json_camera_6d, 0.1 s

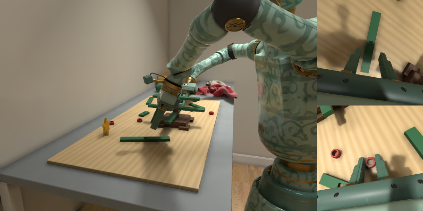R 118 -9 1211, -36 86 -36, -84 -13 53, 23. L -15 60 780, -41 88 23, -3 -26 96, 40. Base. Camera 341, 0 -96 -26
{"right": {"position": [0.118, -0.009, 1.211], "rotation": [-0.408, -0.493, -0.769, -0.840, -0.128, 0.528], "gripper": 0.023}, "left": {"position": [-0.015, 0.060, 0.780], "rotation": [-0.910, -0.392, -0.132, -0.028, -0.262, 0.965], "gripper": 0.040}, "base": [0.000, 0.000, 0.000]}

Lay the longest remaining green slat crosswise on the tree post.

{"right": {"position": [0.118, -0.013, 1.209], "rotation": [-0.407, -0.493, -0.769, -0.840, -0.128, 0.527], "gripper": 0.000}, "left": {"position": [-0.015, 0.060, 0.780], "rotation": [-0.911, -0.392, -0.133, -0.028, -0.262, 0.965], "gripper": 0.040}, "base": [0.000, 0.000, 0.000]}
